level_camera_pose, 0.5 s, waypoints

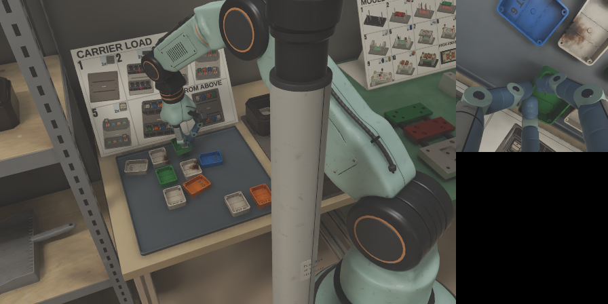R -130 696 834, 14 99 6, -91 15 -38, 8, tips 0 -8 145, 13 5 146, -13 5 146. Base. Camera 744, -2 67 75, 100 2 0
R468674459514599506409515462008t500500500i500500500m500500500 B500500500

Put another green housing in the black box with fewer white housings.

R478664454513599505409514462000t500512493i479491487m522491487
